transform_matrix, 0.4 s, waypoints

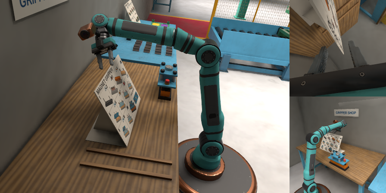R 717 64 289, -22 76 -61, -85 16 50, 46. Base. Camera 623 1075 745, -9 -85 -52, -99 4 11
matrix: -0.476 -0.852 -0.216 0.717 -0.629 0.159 0.761 0.064 -0.615 0.498 -0.612 0.289; gripper: 0.046
base: 0.000 0.000 0.000

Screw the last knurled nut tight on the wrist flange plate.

matrix: -0.684 -0.728 0.054 0.588 -0.572 0.580 0.579 0.014 -0.453 0.365 -0.813 0.345
